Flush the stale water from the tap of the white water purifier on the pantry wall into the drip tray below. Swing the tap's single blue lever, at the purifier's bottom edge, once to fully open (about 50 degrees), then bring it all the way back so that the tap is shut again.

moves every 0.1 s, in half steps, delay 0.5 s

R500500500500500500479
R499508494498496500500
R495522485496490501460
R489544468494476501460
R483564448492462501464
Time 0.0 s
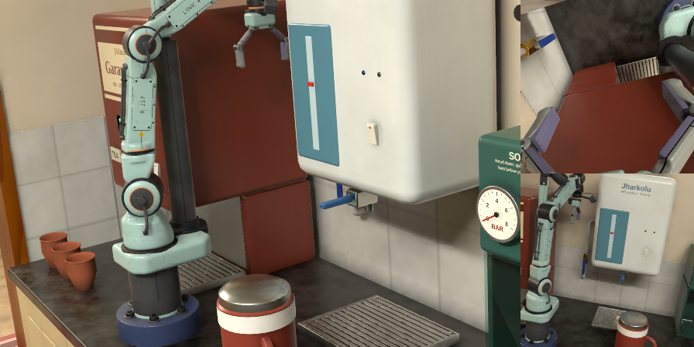C515 R492553662500600500416500446092e437536641

R479578433490452498500
R476580427490444498500
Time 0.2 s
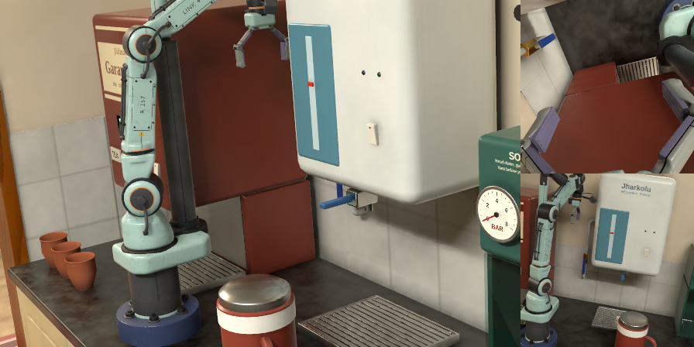C515 R492553662500600500416500446092e437536641

R478570429494444497500
R485556438496448497500
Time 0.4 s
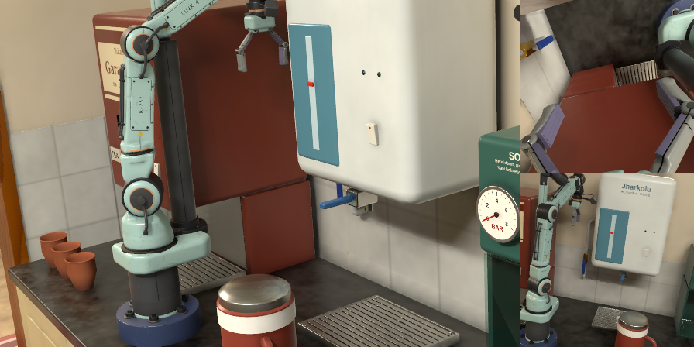C515 R492555661500600499418499443078e435535641

R489544445501454496500
R495538446501454494500
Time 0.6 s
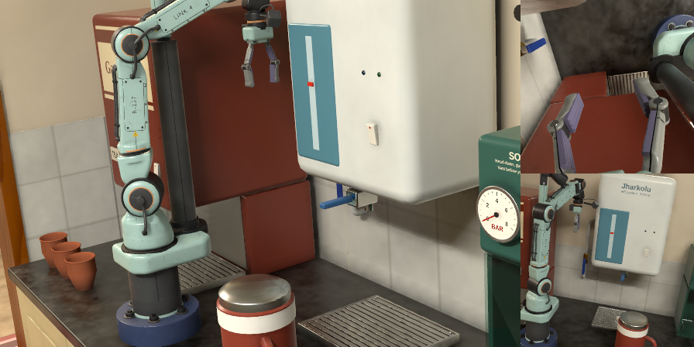C515 R490563654501600495428497431052e428535640

R500536441503452492500
R506534432504446491500
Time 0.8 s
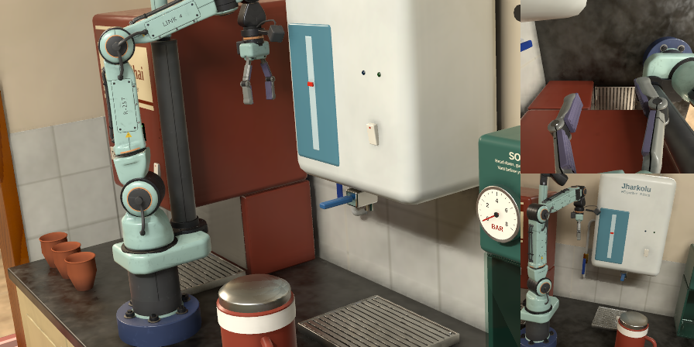C515 R488569648503600493440496420050e422535641

R513534425504442489500
R523532419505438485500
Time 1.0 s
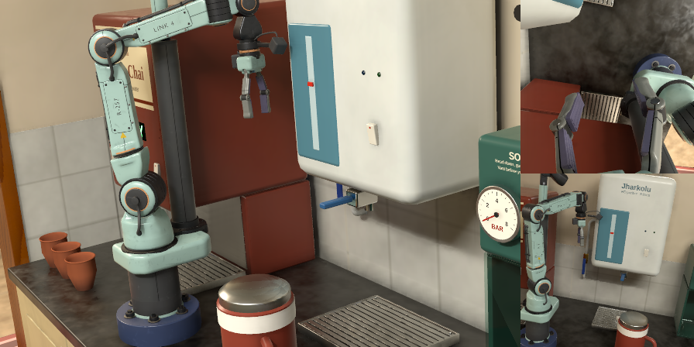C515 R487574643505600494453497412050e419536643

R536530411505436483500
R547530405505436481500
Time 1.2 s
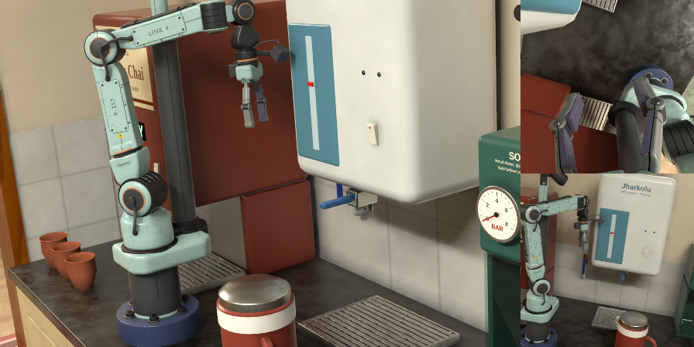C515 R487576639507600495462498407049e418536644

R560530401506438479500
R570534401504440478500
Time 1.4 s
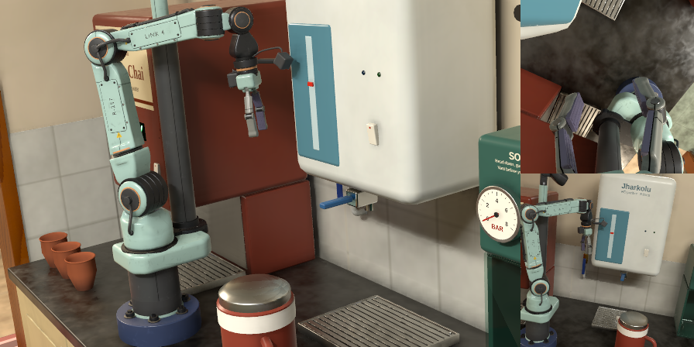C515 R487579633510599498478500403050e418536647

R576534406502448480500
R574534414499456482500
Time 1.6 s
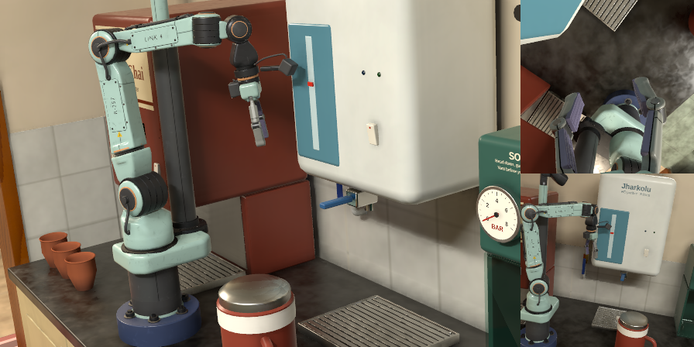C515 R490583624516599503501503400050e422536647

R566530428499466486500
R553524444498474489500
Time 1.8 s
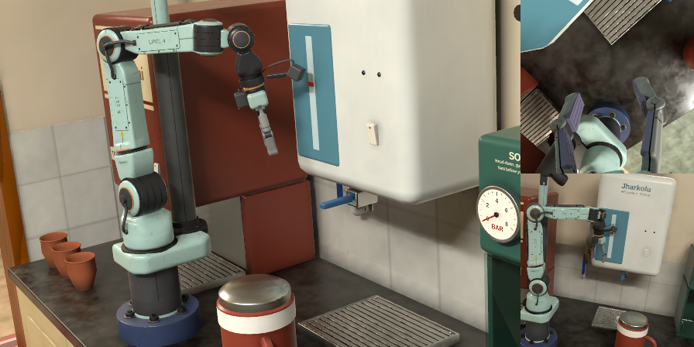C515 R494584618519598507515504401049e425535645

R537514466499484494500
R519506483
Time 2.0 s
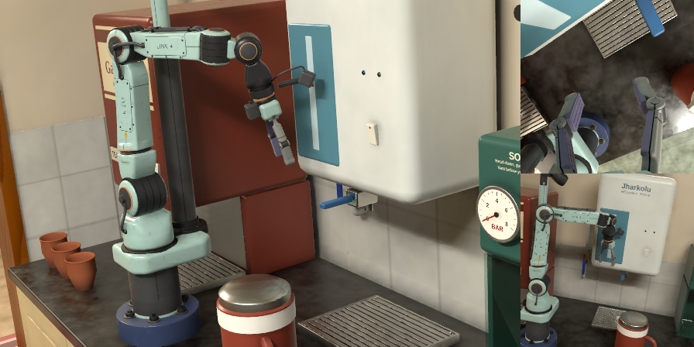C515 R502588608525596514537504407049e434535634

hold
hold
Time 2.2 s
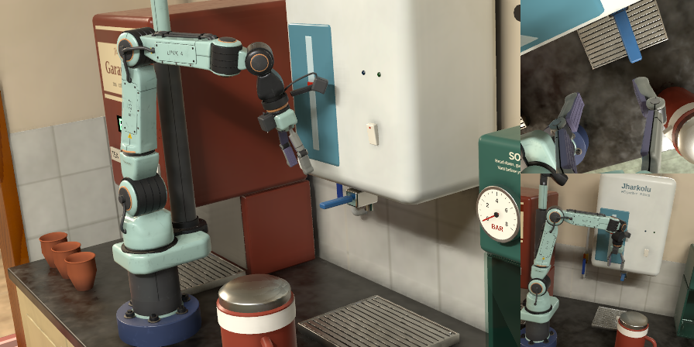C515 R506590602527595516545503411049e437536630

R500500500
R500500500500500500494
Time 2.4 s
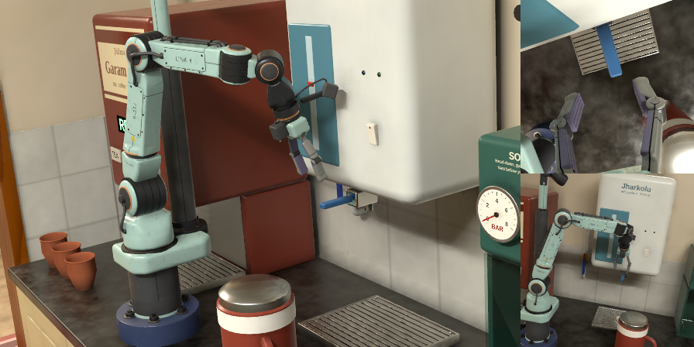C515 R511593597529594518552501415049e443538623

R505514505
R512534510500500500487
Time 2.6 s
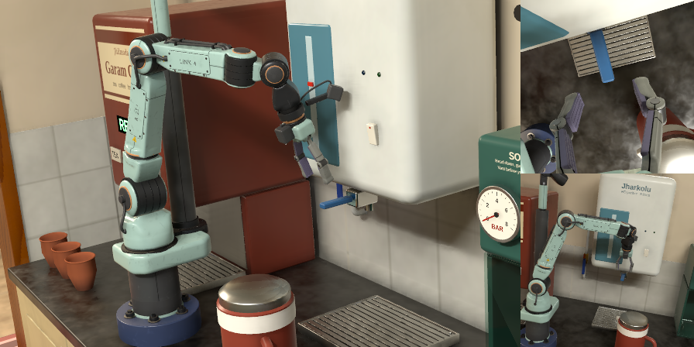C515 R512593596529594519553501415049e443539622

R520554516498500500500
R523568518498500500495
R521566518
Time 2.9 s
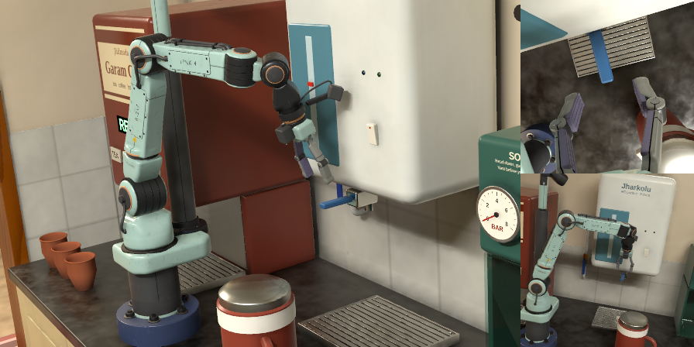C515 R512593596529594519553500415049e443539622

R518556513
R511538508
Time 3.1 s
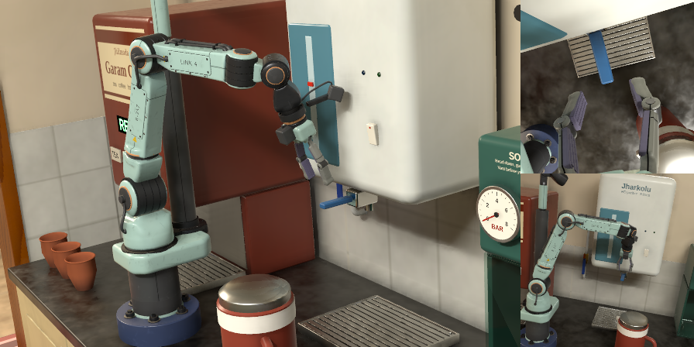C515 R513595597529594519553501415037e444539622

hold
R502506502
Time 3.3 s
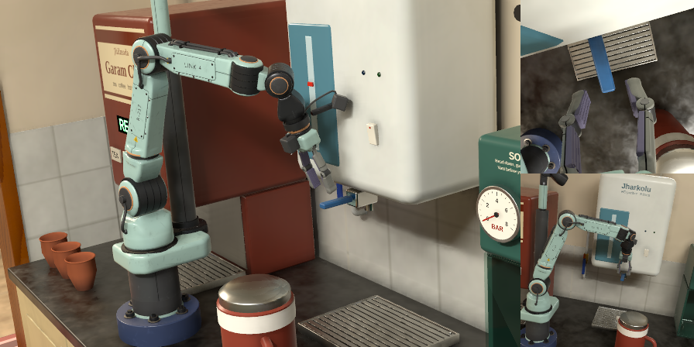C515 R515600598529594518553500415032e445539622

R502500502500500500468
hold
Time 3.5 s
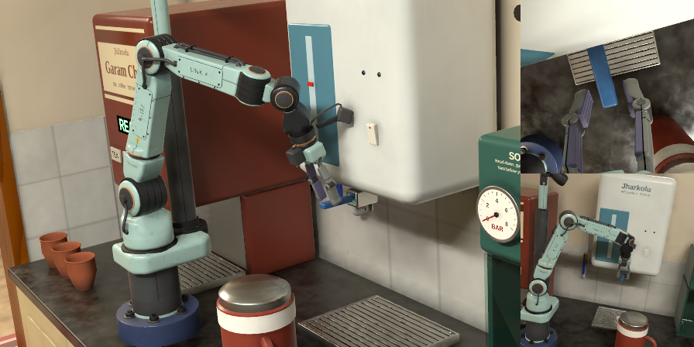C515 R516605600529594518553500415032e446539622

R500500500
hold
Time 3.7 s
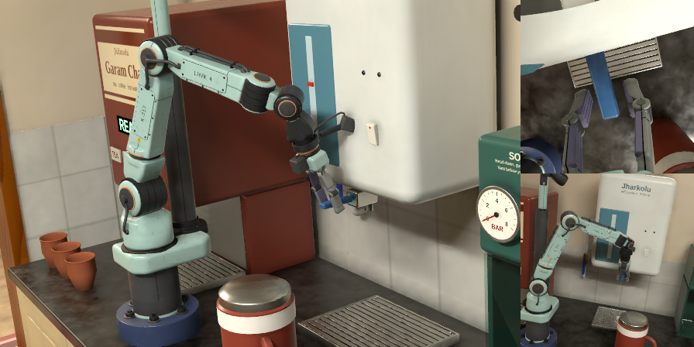C515 R517608600529594518553500415032e448540622

hold
hold
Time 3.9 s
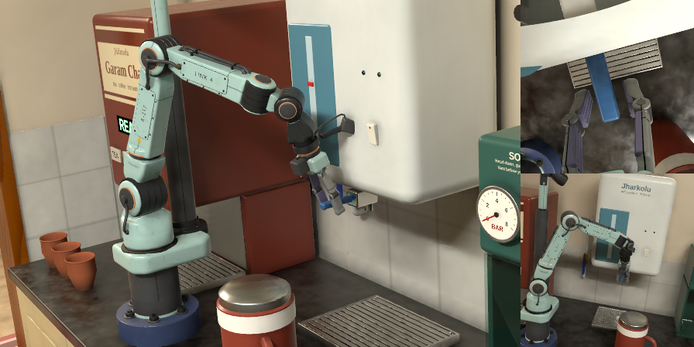C515 R518608600529594518553500415032e448540622

hold
hold
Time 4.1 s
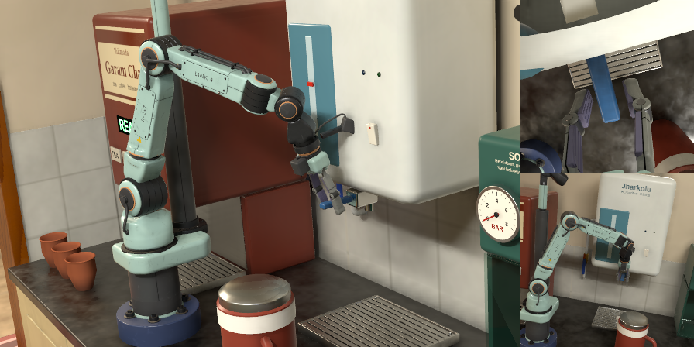C515 R518608600529594518553500415022e448540622

R500506498503500496500
R500514498503500492500
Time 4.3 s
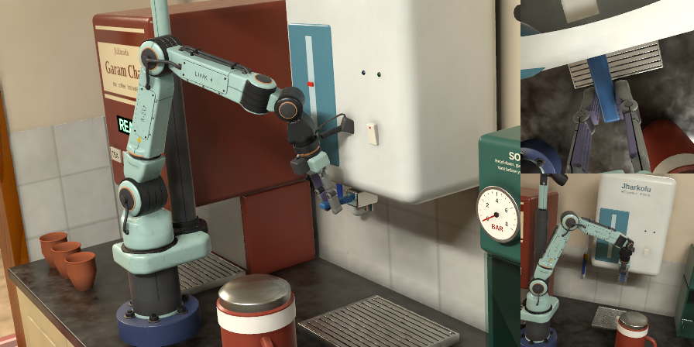C515 R518608601529594518553500416014e448540622

R502524500506500487500
R506532501509500485500
R508536503511502482500
R509536504514502480500
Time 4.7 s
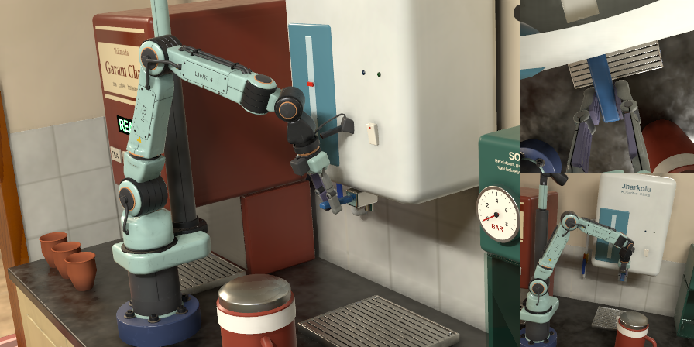C515 R518608601529594518553500416014e448540622

R511536504516500476500
R513534504519500473500
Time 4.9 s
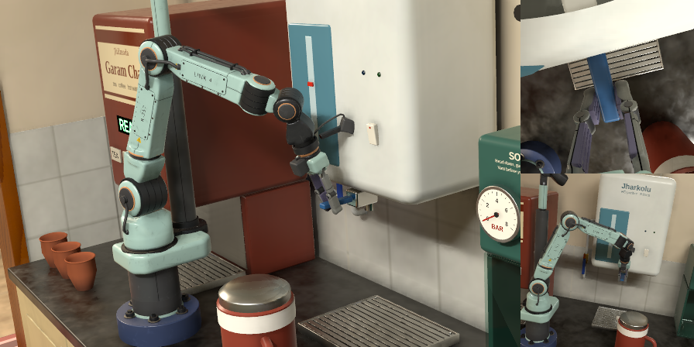C515 R518609601532593520554500416014e447540621

R511530504520500469500
R509526504520500467500
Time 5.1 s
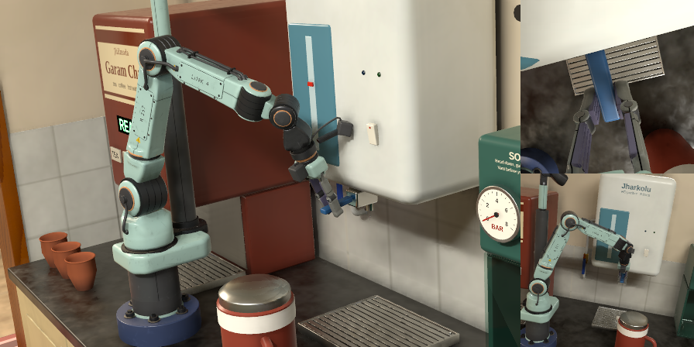C515 R518611601537590522554499416015e447540620

R506520501520500469500
R504518501517502475500
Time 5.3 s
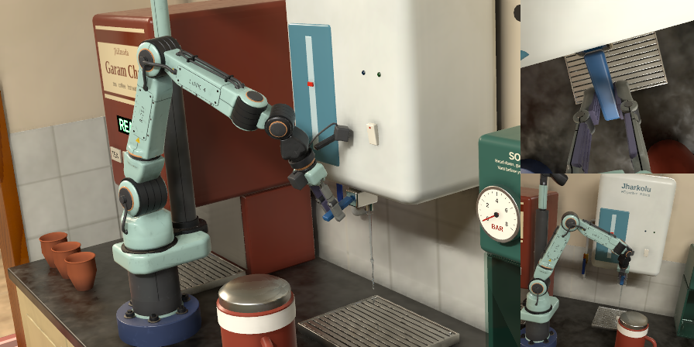C515 R519613601543586526553499415015e447540619

R504516501509502483500
hold
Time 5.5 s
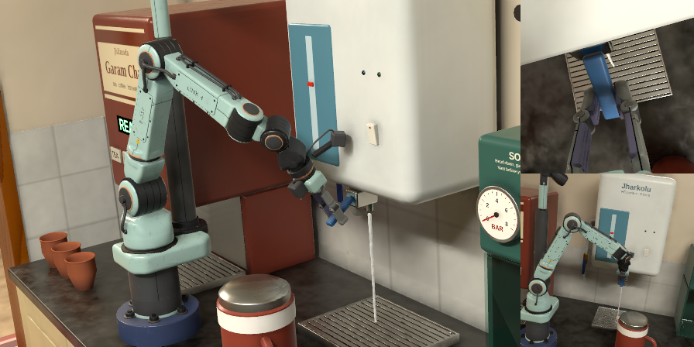C515 R520615602550580532554500416015e448542616

hold
R506514501500500500500
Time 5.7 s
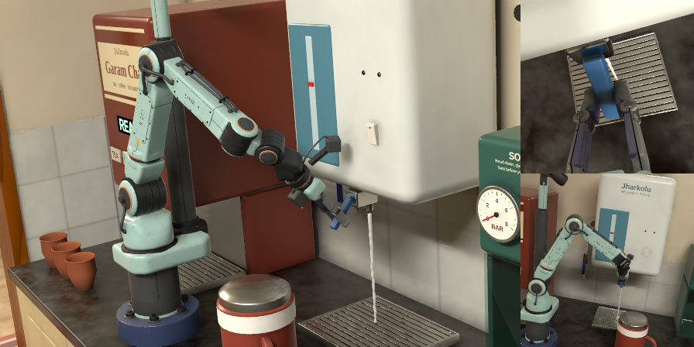C515 R521616603558573537554500416015e448543613

hold
R504514501500500502500
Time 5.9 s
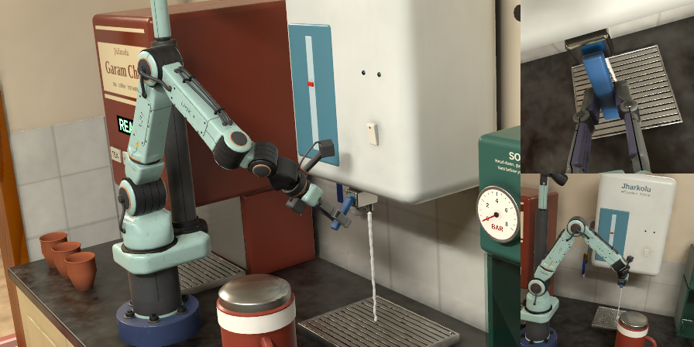C515 R521617603564566540553500415015e448544611

R500508498494500509500
R493500495489500518500
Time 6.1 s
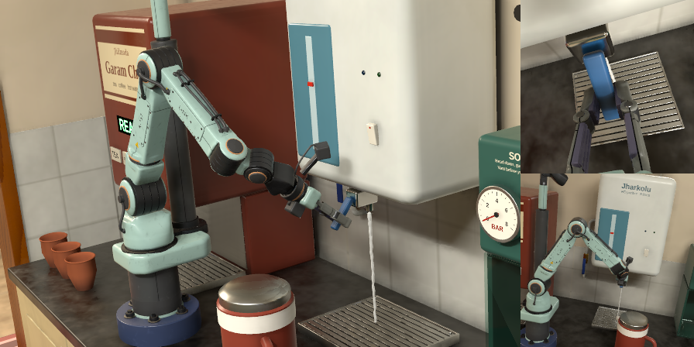C515 R521617603565564540553499415015e448544610

R488492490483500527500
R482480487480500533500
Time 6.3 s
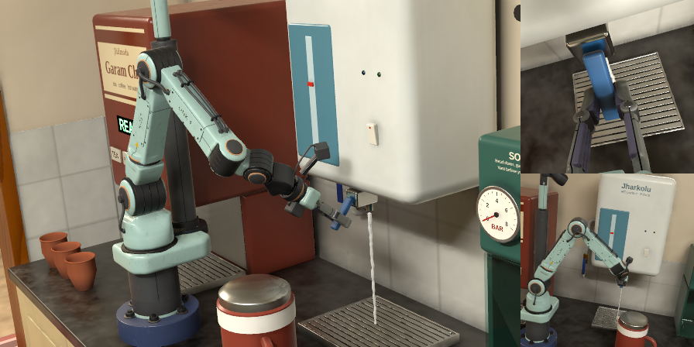C515 R521617603565564540553499415015e448544610

R482472485477500537500
R482464487477500537500
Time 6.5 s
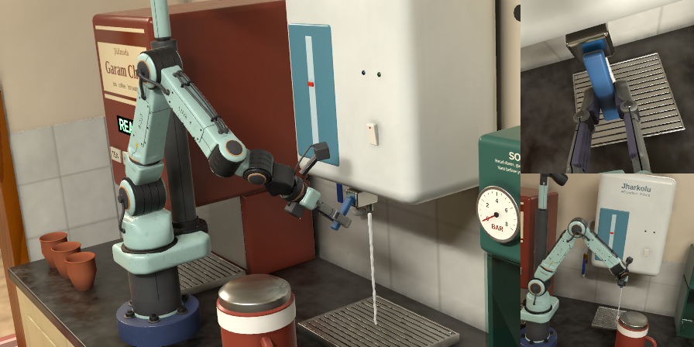C515 R521617603565564541553499415015e448544611

R488460490478500535500
R493460493478500533500
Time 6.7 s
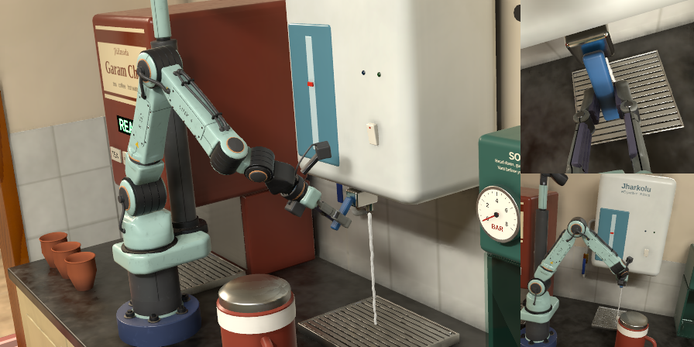C515 R521616602562568538553499415015e448543613

R497464495481502527500
R500470498486502520500
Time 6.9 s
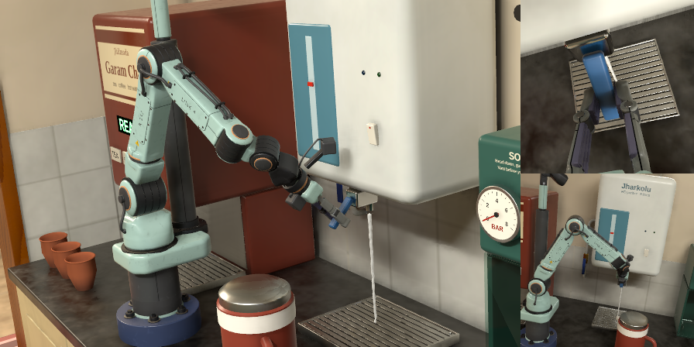C515 R520615602554577534554500416015e447541616

R502478498492502511500
hold
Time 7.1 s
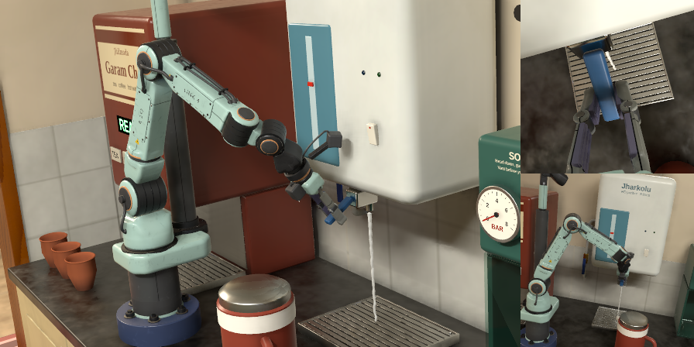C515 R518613601545585529554500416014e447540619

hold
hold
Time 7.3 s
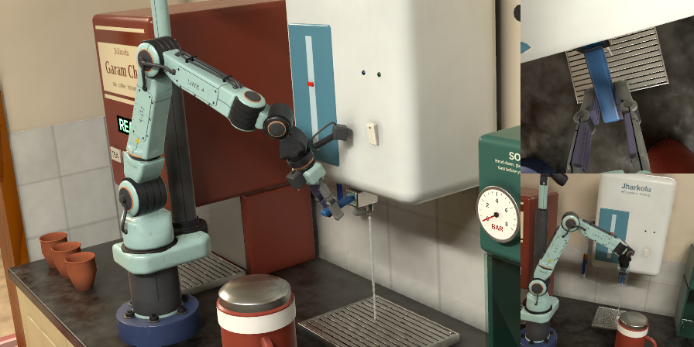C515 R518610600535591523554500416014e447540621

R502482498501500496540
R500482498501500496540
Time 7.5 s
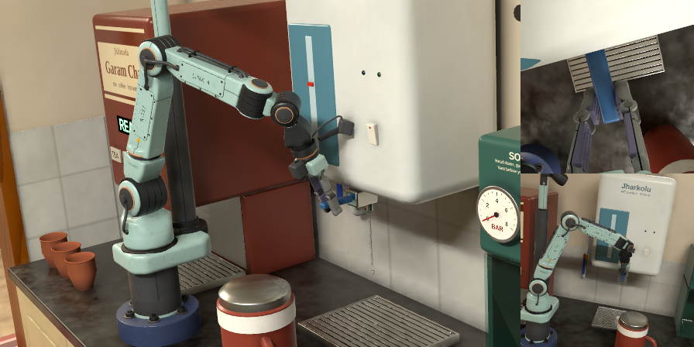C515 R517609600531593520553500415014e447540622

R500482498501500496540
R498490498500500500540
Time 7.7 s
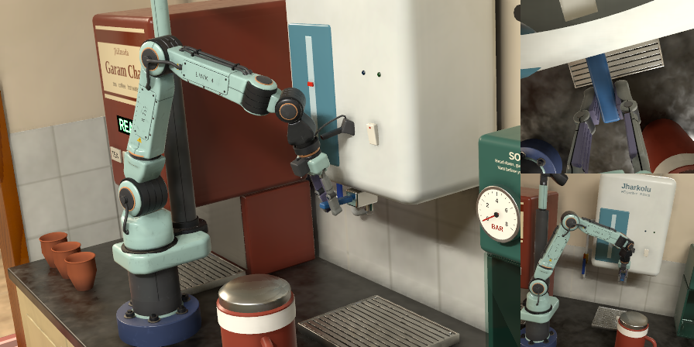C515 R517609600528594518553500415014e448540622

R500500500500500500540
R500500500500500500540
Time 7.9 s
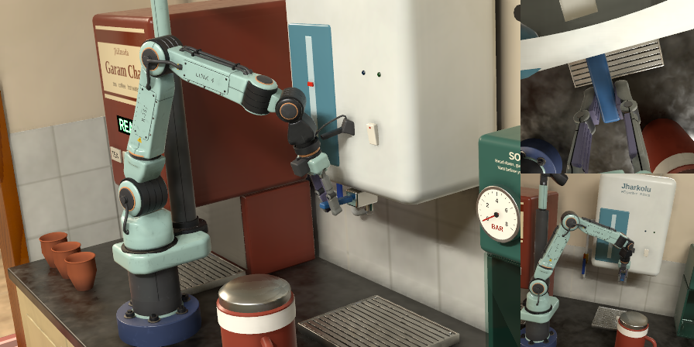C515 R517609600528594518553500415014e448540622

R498500500500500500522
R498498500
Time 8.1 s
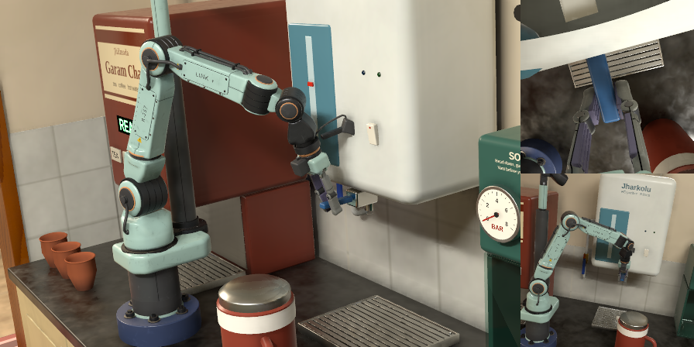C515 R518608600529594518553500415019e448540622

R491490494
R484476489
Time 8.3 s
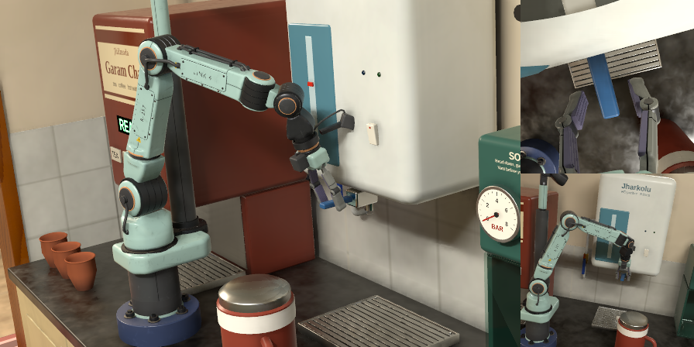C515 R518606600529594518553500415051e447540622

R469456480
R458440472
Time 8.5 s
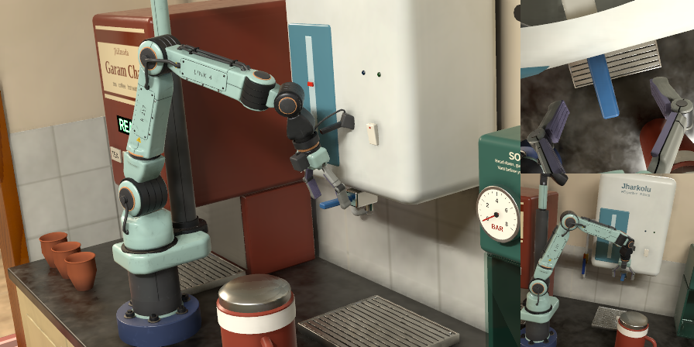C515 R518606600529594518553500415084e447540622

R453432469
R454434472
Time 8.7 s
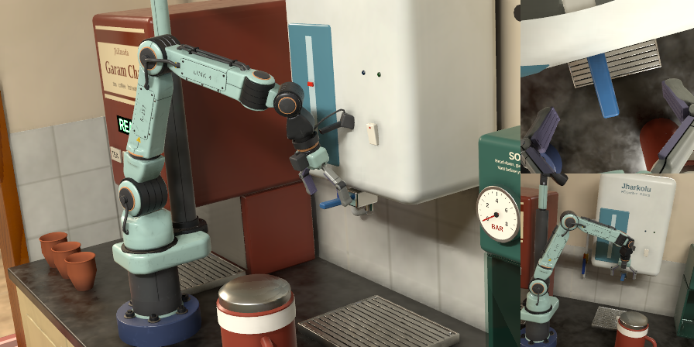C515 R517606600529594518553500415092e447539622

R463448477
R475464483
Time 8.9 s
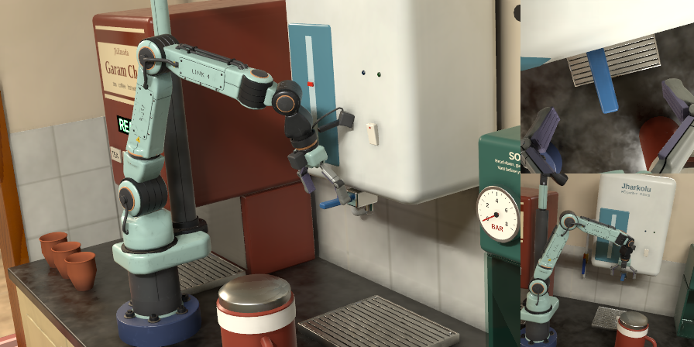C515 R516604599529594518553500415092e445539623

R485482491
hold
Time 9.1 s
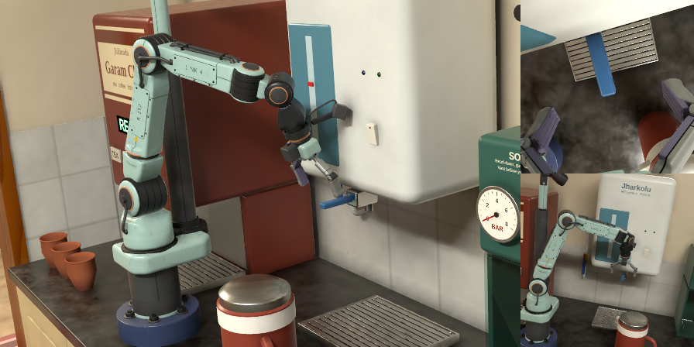C515 R512598596529594518553499415092e443538623

hold
hold
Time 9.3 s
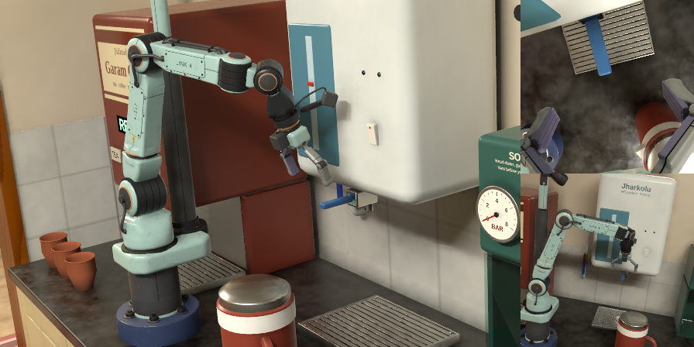C515 R508593594529594518553499415092e441538623

hold
hold
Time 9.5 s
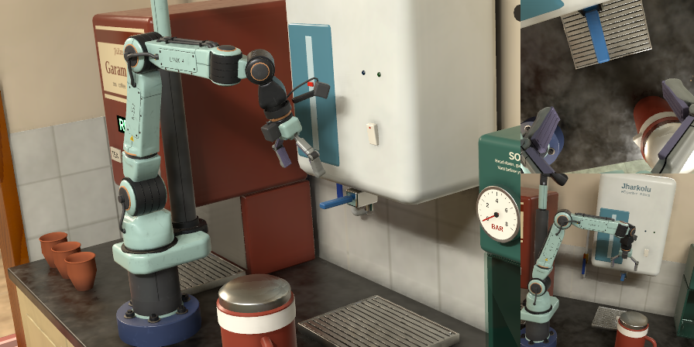C515 R506590593529594518553499415092e441538623

hold
hold
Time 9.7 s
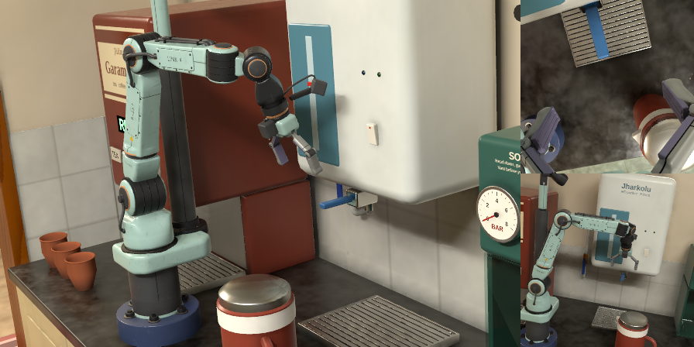C515 R505589592529594518553500415092e440538622

hold
hold
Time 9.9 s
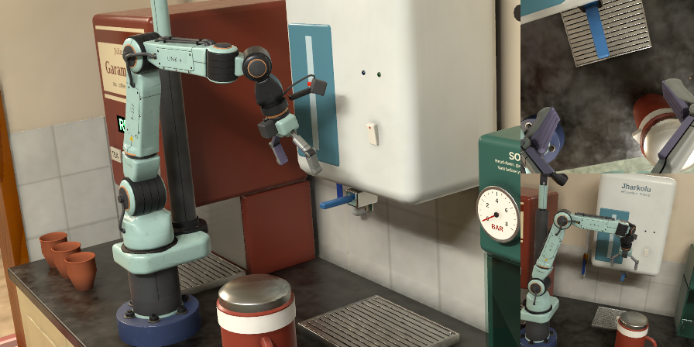C515 R505589592529594518553500415092e440538622

hold
hold
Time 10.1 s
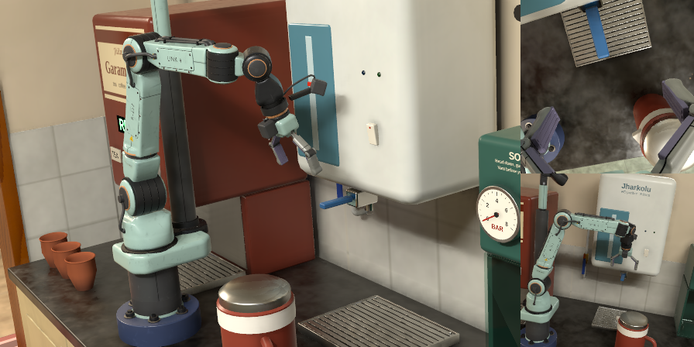C515 R505589592529594518553500415092e440538622

hold
hold
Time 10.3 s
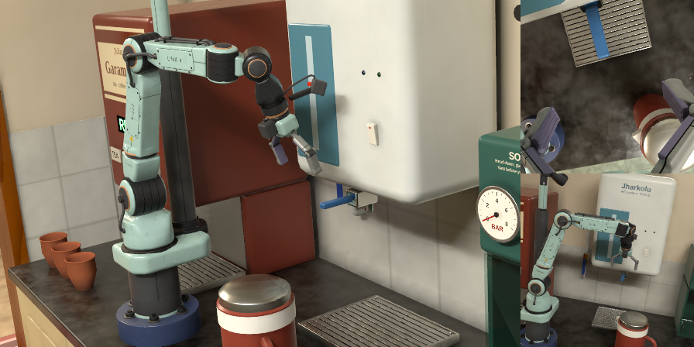C515 R505589592529594518553500415092e440538622

hold
hold
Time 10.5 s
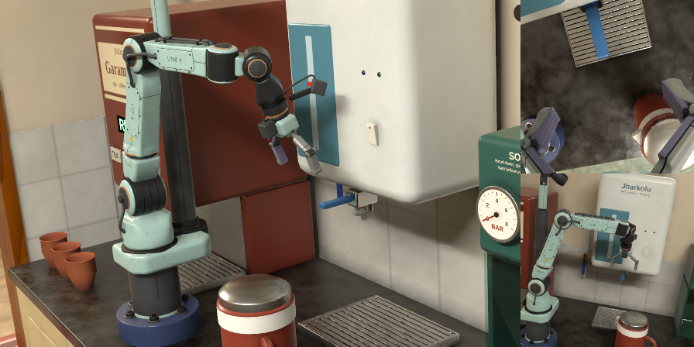C515 R505589592529594518553500415092e440538622

hold
hold
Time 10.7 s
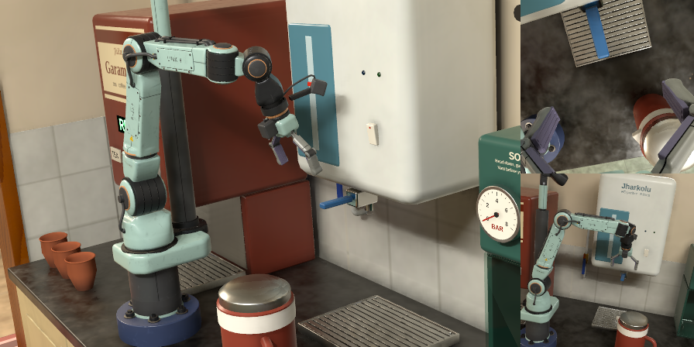C515 R505589592529594518553500415092e440538622

hold
hold
